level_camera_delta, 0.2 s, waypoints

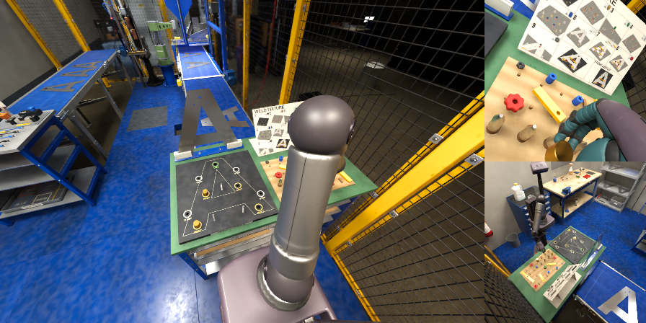R 301 616 499, 0 100 0, 1 0 100, 19, tips 16 30 124, 25 64 125, 5 63 125, -10 42 56, -22 42 51. Base. Camera 758, 0 72 69, 100 0 0

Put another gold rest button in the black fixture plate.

R380500510500499500485t503527488i497484495m500486494r500501500l501500501 B501500500
